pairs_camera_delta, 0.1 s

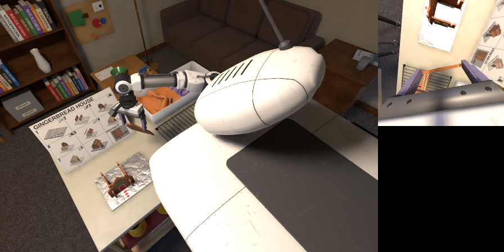R -252 -6 983, 1 71 70, -94 -24 26, 97. Base. Camera 1816, -4 -63 -77

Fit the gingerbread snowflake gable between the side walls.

position x=-40 y=+32 z=-21 rotation rx=-6.7 ry=-10.8 rz=-10.9 grip=-3 | base forward=+0 left=+0 turn_left=+0.0
